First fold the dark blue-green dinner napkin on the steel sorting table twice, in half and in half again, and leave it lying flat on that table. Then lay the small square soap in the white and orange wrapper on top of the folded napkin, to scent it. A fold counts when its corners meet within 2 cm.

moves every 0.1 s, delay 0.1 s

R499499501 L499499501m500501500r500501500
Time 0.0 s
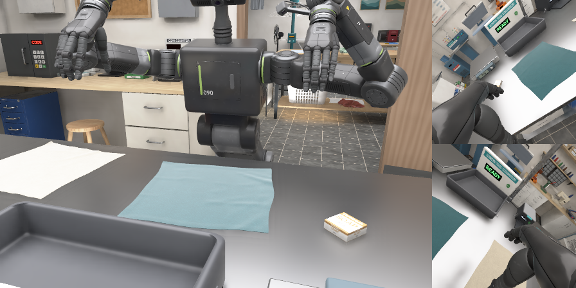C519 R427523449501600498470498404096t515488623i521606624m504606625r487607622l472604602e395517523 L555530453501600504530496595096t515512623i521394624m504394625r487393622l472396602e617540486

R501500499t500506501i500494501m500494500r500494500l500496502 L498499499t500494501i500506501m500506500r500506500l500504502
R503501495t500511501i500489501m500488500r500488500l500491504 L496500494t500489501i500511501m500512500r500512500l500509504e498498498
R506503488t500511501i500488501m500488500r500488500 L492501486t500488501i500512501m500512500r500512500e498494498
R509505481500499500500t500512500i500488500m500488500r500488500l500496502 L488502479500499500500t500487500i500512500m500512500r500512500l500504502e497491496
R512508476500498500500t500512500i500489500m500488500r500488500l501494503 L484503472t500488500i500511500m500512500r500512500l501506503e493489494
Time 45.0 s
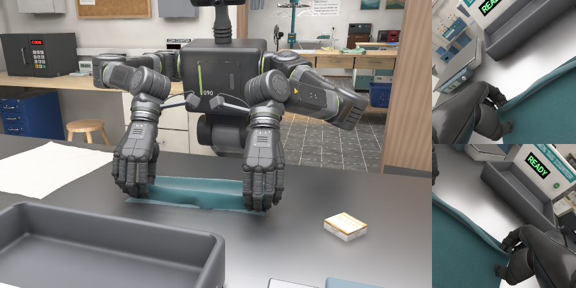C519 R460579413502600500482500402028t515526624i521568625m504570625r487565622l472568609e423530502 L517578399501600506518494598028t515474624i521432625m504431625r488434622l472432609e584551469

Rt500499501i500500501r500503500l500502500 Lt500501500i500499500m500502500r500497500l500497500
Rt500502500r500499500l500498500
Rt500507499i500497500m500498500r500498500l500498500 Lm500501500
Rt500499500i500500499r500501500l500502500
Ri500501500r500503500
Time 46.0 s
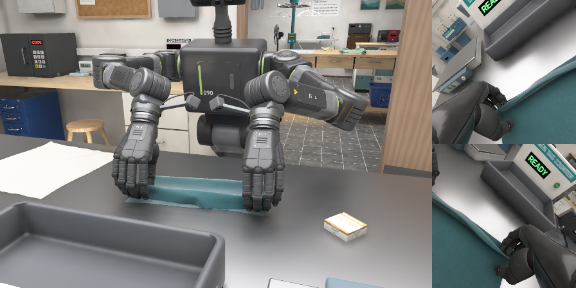C519 R460580413502600500482500402026t515527624i521567625m504567625r487568622l472570609e423531502 L516579399501600505518494598026t515473624i521433625m504433625r488432622l472430609e584551469

L500501501
Rm500501501
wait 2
Rt500494501i500506500m500507501r500506500l500506500 Lt500507500i500493500m500492500r500494500l500493500
Rt500488500i500513499m500515500r500511500l500511500 Lt500511501i500487501m500486500r500490500l500489500
Rt500488500i500516499m501518500r500511500 Li500486501m500486500
R499501501i500513500m501515500l500506500 Lt500505500i500488500m500490500
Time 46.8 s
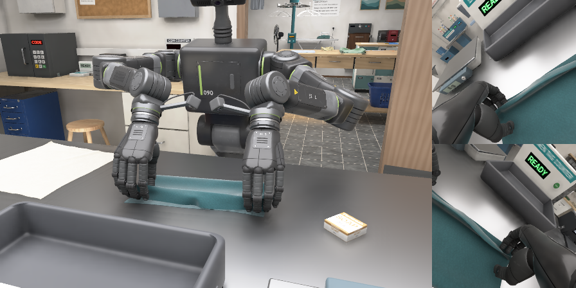C519 R460580413501600500482500402043t515519624i521576625m504576625r487576622l472578609e423531502 L516579399501600505518495598042t515481625i521425625m504423625r488425622l472422609e584552469

Rt500497500i500503500m500510500 Lm500498500
Ri500497500m500505500 Li500496500m500503500
Rt500504500i500499501m500504501r500499500l500499500 L500500501t500497500i500497500m500499500r500501500l500501500
Rt500508500i500498501m500499501 Lt500493499i500503500m500500501
Rt501512499i500496500m500496501 Lt501489499i500506500m500501500
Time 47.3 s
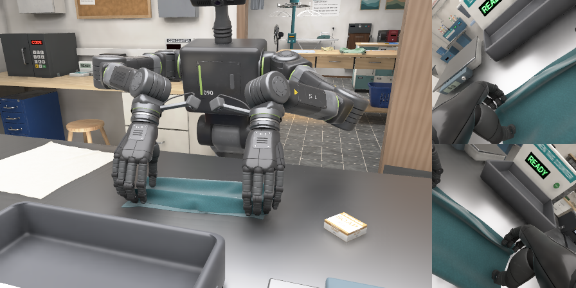C519 R460580413501600500482500402054t515516624i521583625m504587625r487580622l472581609e423531502 L516579399501600505518495598050t515482624i521416625m504419625r488423622l472420609e584552469

Rt501511498 L500501501t501490499i500507500
Rt500507499i500496500m500496500r500498500l500498500 Lt500507501i500503500m500503500r500499500l500499500
Rt499489501i500500501m499496500r500501500l500501500 Lm500503500
Ri500501500 Lm500503501
Rm500497501 Lt499505500
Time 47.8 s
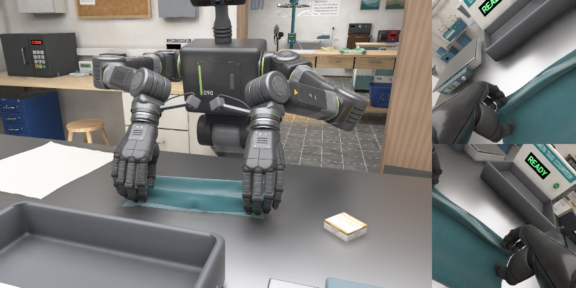C519 R460580413501600499482500402044t515521624i521579626m504580625r487579622l472581609e423531502 L516579399501600505518495598044t515481624i521422625m504422625r488422622l472420609e584552469

Rt500496500i500501500m500498501 Li500501501
Ri500501500 Lt500502500
Lt500501500
Rm500500501 Lt500499500
Rm500501501 Lt500499500
R500498502 L500498502m499499500
R500494502 L500494502i500500499
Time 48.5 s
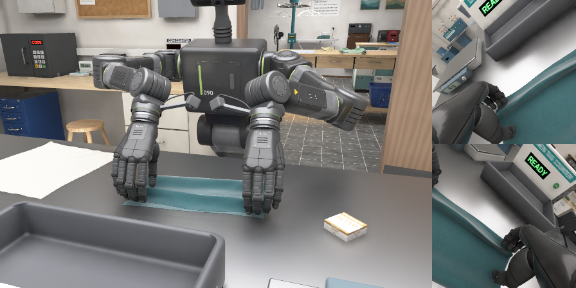C519 R460580413501600500482500402050t515514624i521580625m504578625r487580622l472582609e423531502 L516578399501600505518495598047t515484624i521423626m504423626r488422622l472420609e584552469

R500491503499500500500m500502500 L500490502499500500500
R500489505497500500500 L500488504497500501500
R500492508497500500500 L501491507m501500500
R501496509 L501496509
R500502506 L501503507
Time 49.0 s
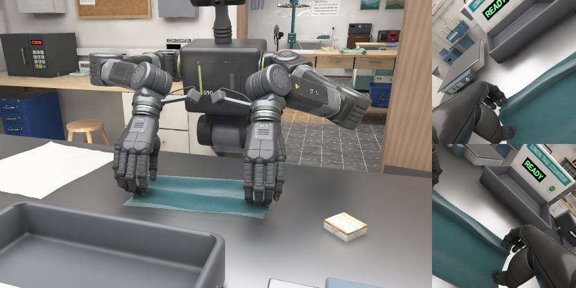C519 R461576414501600497482497402051t515514624i521580625m504580626r487580622l472582609e420529503 L517575400500600503518497598047t515484624i521423625m504422626r488422622l472420609e585551469

R499507502m500499500 L500508504
R500508501 L499509501
R500506502 L499506501
R500503502 L499503501
R499502502 L499502501
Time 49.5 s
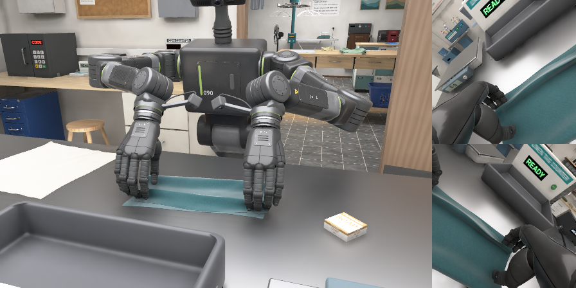C519 R461580415501600497482497402051t515514624i521580625m504580626r487580622l472582609e419530504 L517579401500600503518497598047t515484624i521423625m504423626r488422622l472420609e587553470

R500501501
hold
Rm500501499 Lm500499500
hold
Lt501500500
hold
Ri500505500m500505501r501505500l502501500
Lm499499500
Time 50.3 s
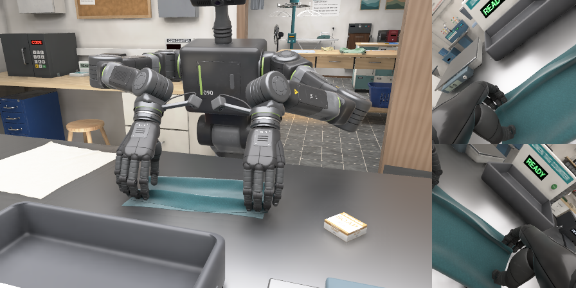C519 R461580415501600497482497402051t515514624i521580625m504580625r487580622l472582609e420530503 L517579401500600503518497598047t515484624i521423625m504422625r488422622l472420609e586553470

Ri500505500m500505501r500505500l502501500
Ri500505500m500505501r500505500l501502500
Ri500505499m500505500r500505500 Lt501499500
Ri500504499m500505500r500505500l500502500
Ri500503500m500505500r500505500l500502500
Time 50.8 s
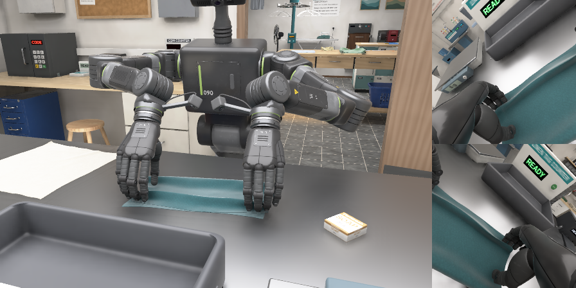C519 R461580415501600497482497402059t515514624i521589625m504587625r488589622l475585609e420530503 L517579401500600503518497598047t515484624i521423625m503422625r488422622l472420609e586553470

Ri500500501m500505500r500504500l499503499 Lm501500500
Ri500500501m500505500r500503500l499503499
Ri500501500m500505500 Lt502499500
Ri500503500l500500501
Rl500499500
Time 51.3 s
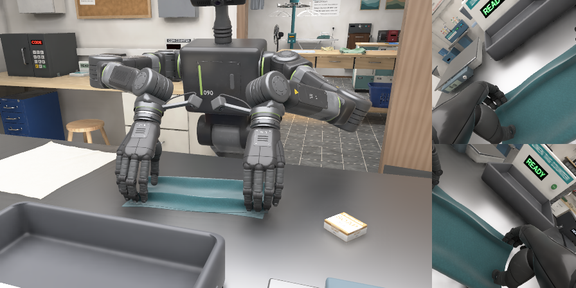C519 R461580415501600497482497402063t515514624i521591625m504593625r488594622l474589608e420530503 L517579401500600503518497598047t515484624i521423625m504422625r488422622l472420609e586553470

Ri500502500l500502499
Li500495500m500496500r500496500l502501500
Ri500501500l500502500 Lm500495501r500495500
Li500495500m500495501r500495500l502501500
Rl499503499 Li500495500m500495500r500495500l502501500
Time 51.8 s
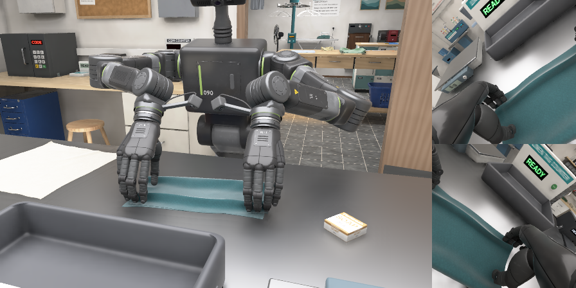C519 R461580415501600497482497402065t515514624i521594625m504594625r488595622l474588609e420530503 L517579401500600503518497598050t516484624i521418625m504419625r488418622l474420609e586553470

Rl499504499 Li500495500r500495500l501502501
Rl499504499 Lm500495500r500495500
Rl499504498 Li500497500m500495500r500496500l500500501
Rl499503499 Ll500498500
Lm500497500l500497500
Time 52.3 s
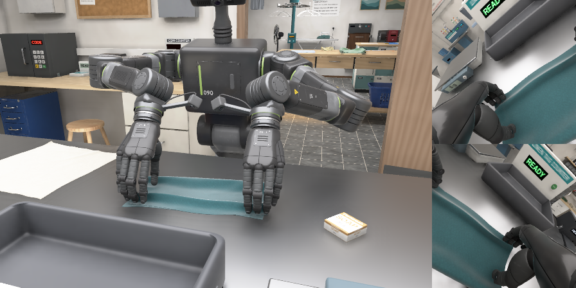C519 R461580415501600497482497402065t515514624i521594625m504594625r488595622l473593608e420530503 L517579401500600503518497598056t516483624i521412625m504413625r488411622l475421610e586553470

Li500499500l500497500
Rl500502499 Ll499497500
Ll499497500
Ll499497499
Ll500496499
Ri499498501m500505500r500504500l501502499
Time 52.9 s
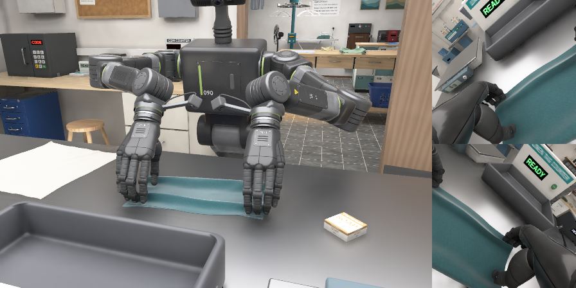C519 R461580415501600497482497402065t515514624i521594625m504594625r488595622l473594607e420530503 L517579401500600503518497598057t516483624i521411625m504411625r488411622l474416610e586553470

Ll500499500
Ri500498501m500505500r500504500l500502499
Rm500505499r500503500 Ll500499500
Ri500501500m500504500r500503500
Rr500503500 Ll499498500
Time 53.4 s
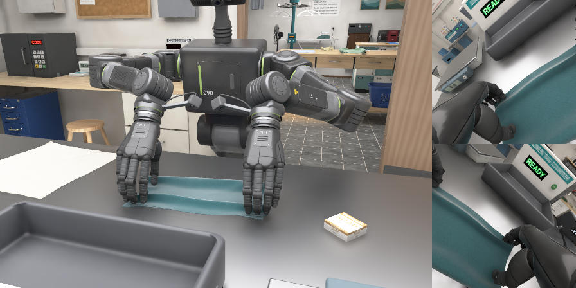C519 R461580415501600497482497402068t515514624i521593627m504601625r488600622l474594607e420530503 L517579401500600503518497598057t516483624i521411625m504411625r488411622l474412609e586553470

Rm500502500r500503500l500502499 Ll499497499
Ll499497499
Rr500502500 Ll500498499
Rl499502499
hold
Ll499498500
Rl500502499
Li500498500m500495500r500495500l500497499
Rl500502499 Ll501495498
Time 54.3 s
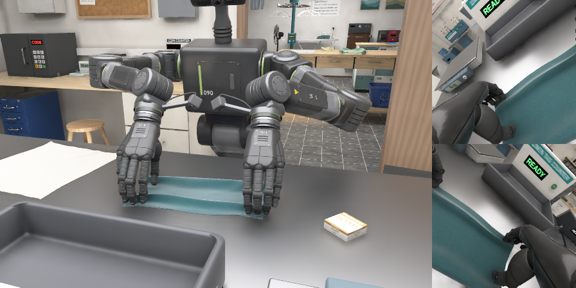C519 R461580415501600497482497402070t515514624i520594626m504603625r488604622l474592608e420530503 L517579401500600503518497598057t516483624i521411625m504411625r488411622l473411609e586553470

Rl500502499 Lm500495500r500495500
Li500499500m500496500r500496499l500496498
Rl499502500 Lm500496500l499496499
Li500499500r500498500l499499500
Rl499503499
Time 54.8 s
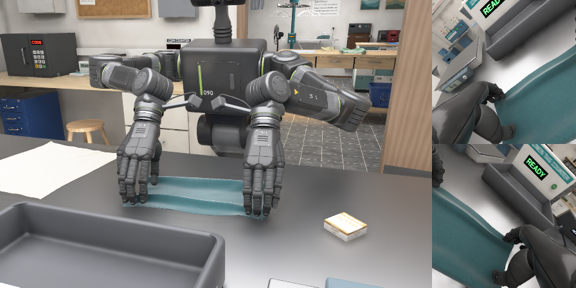C519 R461580415501600497482497402070t515514624i520594626m504603625r488604622l475591608e420530503 L517579401500600503518497598062t516483624i521409625m504404625r487403621l473404606e586553470

Rl499504498 Ll500499500
Rl499504498 Li500499500l500497499
Rl499504498
Rl499503499
hold
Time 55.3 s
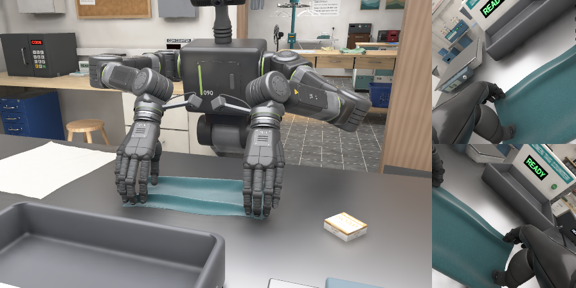C519 R461580415501600497482497402070t515514624i520594626m504603625r488604622l473597606e420530503 L517579401500600503518497598063t516483624i521408625m504404625r487402622l472402606e586553470

Rl500501500 Ll500501500
Rl500502499 Li500499500
R499499501l500503498 L500500501l500502501
R499496501 L500497501
R500490501l500502499 L499491501
R500484501 L499484501
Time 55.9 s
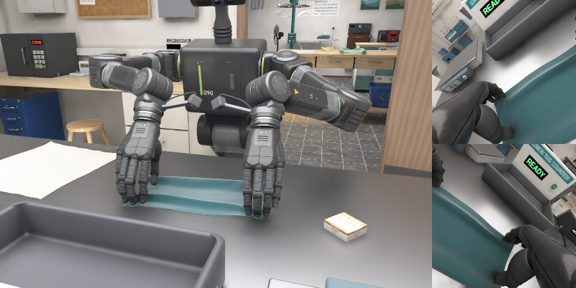C519 R461579415501600497482497402070t515514624i520594626m504604625r488604622l473598606e420530503 L517578401500600503518497598063t516483624i521407625m504403625r487402622l472404606e586552470

R500478502 L499477502l500499500
R499499502l499502499 L500499502
Ll500498499
hold
L499497500
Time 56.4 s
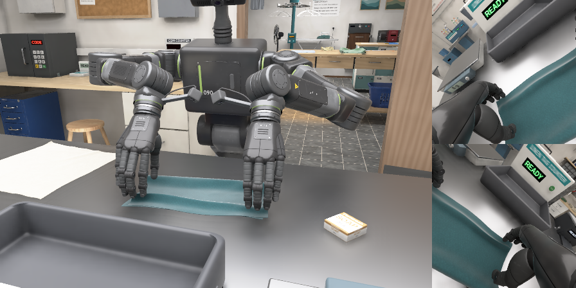C519 R461577416501600497482497402070t515514624i520594626m504604625r488604622l473598606e420529504 L517576402500600503518497598063t516483624i521407625m504403625r487402622l472404607e586552470

R500498502
Rt500498500i501504499m500498500l499498501 Lt499504500i500502500m500502500l500502501
Rt500499500i501498499m500492500r500494500l499494503 L499498501500501500500i500508500m500507500r500506500l500506503
R499497501500499500500i500492499m500487500r500489500l500489503 L499498501500503500500t499503500i500512500m500513500r500511500l500511503
R499495501500498500500i500490499m500487500r500489500l500489502 L499496501499507499500i500506500m500512500r500511500l500511502
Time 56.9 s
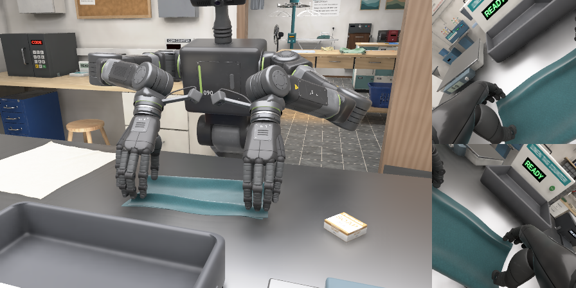C519 R461577415501600497482497402068t515513624i521593626m504598625r488600622l472593608e420529504 L517576401500600503519497598061t516486624i521413625m504408625r487406622l473408608e586552469

R499492501500498500500i500489500m500487500r500489500 L500494501498511499500i500505500m500505500r500511500l500506500
R499491502500497500500i500494500m500489500r500489500l500497500 L500492501498514499500m500504500r500505500
R499490502500496500500t500498500i500496500m500495500r500490500 L500491501498516499500t500497500i500503500m500500501r500504500
R499490502500496500500t500501500m500501500r500495500 L499491501498517498500t500501500i500501500r500501500
R498489503500496500500t500506500i500497500m500501500r500497500 L499492500498518498500t500501500m500502500
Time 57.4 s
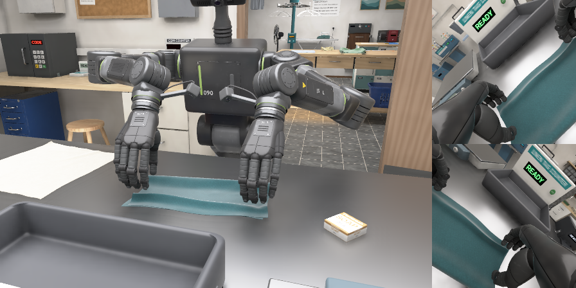C519 R461573415501600497488497401054t515512624i521581625m504582625r488583622l473583609e419527504 L517573401503600500541499591052t515486624i521420625m504417626r487418622l473417609e589550470

R498489503500496500500t500499500i500499500 L499492500498518499500r500501500
R498489503500496500500t500499500i500501500m500497500 L499492500497518499500
R498489503500497500500i500501500 L499492500497518499500
R497489503500496499500 L498492500498518498500
R498490503500496500500 L498492500498518498500
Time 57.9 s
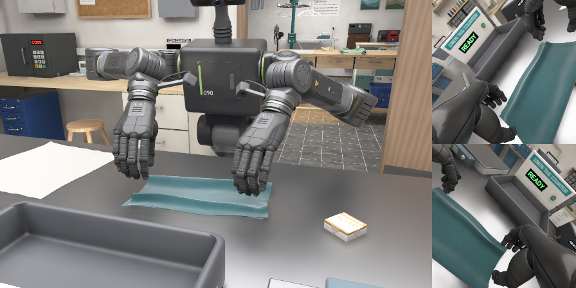C519 R460568416501600497494497400052t515513624i521580625m504581625r488581622l473583609e417525505 L517570401505600495566501575053t515487624i521420625m504419625r488419622l473417609e590550470

R498490503500496500500 L498492500498518498500
R498490504500496500500 L499492500498518499500
R498490504500496500500 L499492500498518499500e495494497
R497490504500496500500 L499493499498518498500
R497490504500496500500 L498493498497517498500
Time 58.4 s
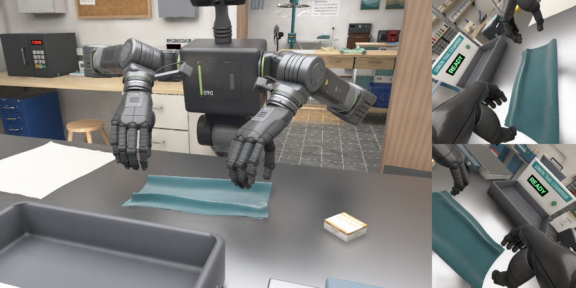C519 R459563417501600498502498400052t515513624i521580625m504580625r488581622l473583609e415523506 L516566400505599489588501547053t515487624i521420625m504419625r488419622l473417609e587547469

R496490504500496500500 L497493497497517499500
R497491505500496500500 L498494497498518499500
R496491506500496500500 L498494497498518498500
R496491506500497500500 L498494497498518498500
R495491506500497499500 L498494497498518498500
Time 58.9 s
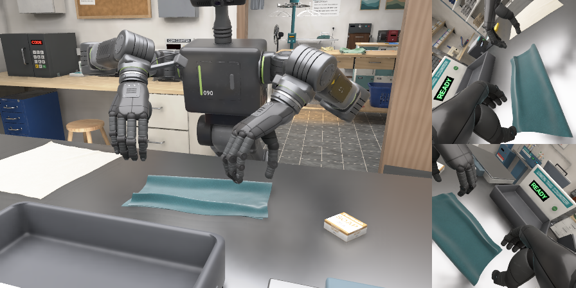C519 R458559418501600498509498400052t515513624i521580625m504580625r488581622l473583609e413522508 L516563398503599484599499517053t515487624i521420625m504419625r488419622l473417609e580544466

R496491506500496500500 L498494496498518498500
R496492506500496500500 L498494496498516498500
R497492506500497500500 L498495497498514499500
R497494505500498500500 L498496499498511499500
R497495504500498500500 L498497500498507499500
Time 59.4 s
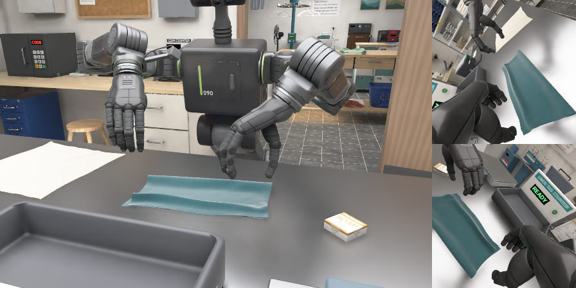C519 R456555420502600498514498401052t515513624i521580625m504580625r488581622l473583609e410521510 L515561396501598481599497489053t515487624i521420625m504419625r488419622l473417609e571539464

L499497500499504499500
hold
hold
hold
L500499502
hold
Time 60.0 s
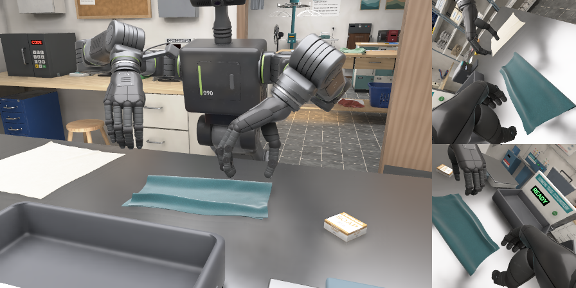C519 R455554421502600498516498401052t515513624i521580625m504580625r488581622l473583609e410521510 L515561396500598479598496482053t515487624i521420625m504419625r488419622l473417609e568536464

R500499501
R502499502501500498500
R506500503501499496500
R510501504501499493500e500503500
R514501505501499490500e499502500
R518500506502499487500e499503500
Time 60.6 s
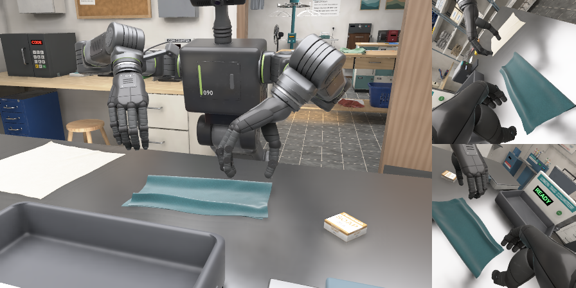C519 R459555422509600500517498401052t515513624i521580625m504580625r488581622l473583609e410521510 L515561395500598479598496482053t515487624i521420625m504419625r488419622l473417609e568536464

R522501507502498485500e498506500
R525498507503498482500e498506500
R528497509504499479500e497507500
R529494510505500477500e497508501
R530489511505501474500e496508502
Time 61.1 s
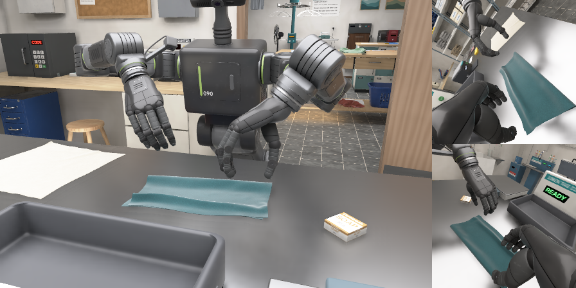C519 R474555426543590507519499402052t515513624i521580625m504580625r488581622l473583609e408524511 L515561395500598479598496482053t515487624i521420625m504419625r488419622l473417609e568537463

R530485511506502472500e496508502
R528483510508503470500e496510502
R525479508510504467500e496511502
R521474506511506466500e495511503
R516472503512508465500e494512503
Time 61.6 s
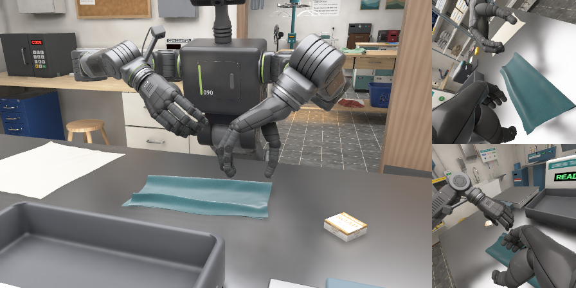C519 R491546431584552514513505401052t515513624i521580625m504580625r488581622l473583609e405528512 L515561396500598479598496482053t515487624i521420625m504419625r488419622l473417609e568536464

R509469499514510464500e494512503
R502469496516511463500e495511503
R496469492519512463500e495510503
R490471488521513463500e496509503
R485475483523514463500e497508502
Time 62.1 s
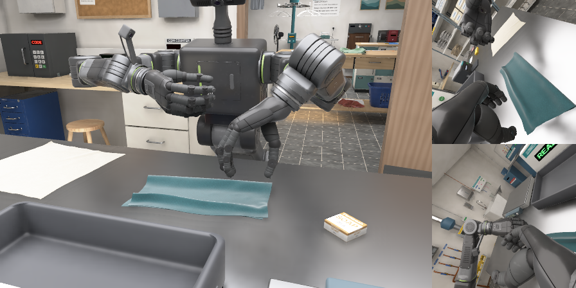C519 R494530428600494502504528404052t515513624i521580625m504580625r488581622l473583609e402532514 L515561396500598479598496482053t515487624i521420625m504419625r488419622l473417609e568536464

R481478481525515464500e498504502
R479484479528515464500e499502501
R478486479529514465500
R480491480531513466500
R482494482531512467500
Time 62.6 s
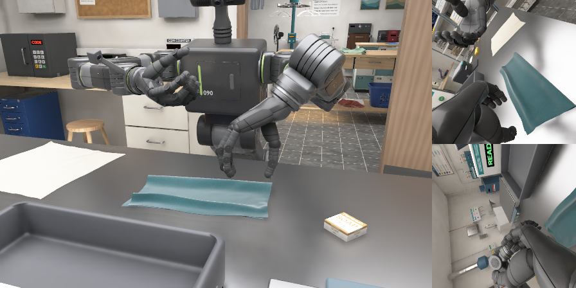C519 R485519416574444461512567427052t515513624i521580625m504580625r488581622l473583609e401533515 L515561396500598479598496482053t515487624i521420625m504419625r488419622l473417609e568537464

R485498483532512468500e505486497
R487503486533513468500e507485496
R489507488533513468500e508484496
R488510491533515469500e509484495
R487515493534517469500
